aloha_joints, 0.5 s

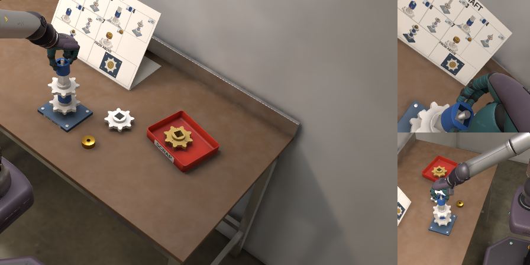R joints -41 12 -22 114 -27 23 46, 507 141 222, 1 0 -100, 100 -5 1, 36, tips 15 19 124, 24 70 125, 6 71 125, -10 43 56, -22 42 51. Torso joints 691. Camera -409 -765 1320, 63 28 -73, 54 -83 15
[-0.718, 0.210, -0.378, 1.983, -0.469, 0.397, 0.809, 0.38, 0.015, 0.019, 0.124, 0.024, 0.070, 0.125, 0.006, 0.071, 0.125, -0.010, 0.043, 0.056, -0.022, 0.042, 0.051, 0.691]

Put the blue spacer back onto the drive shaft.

[-0.732, 0.253, -0.399, 2.008, -0.497, 0.335, 0.856, 0.22, 0.017, 0.042, 0.119, 0.022, 0.058, 0.122, 0.006, 0.061, 0.122, -0.010, 0.043, 0.056, -0.021, 0.041, 0.051, 0.691]
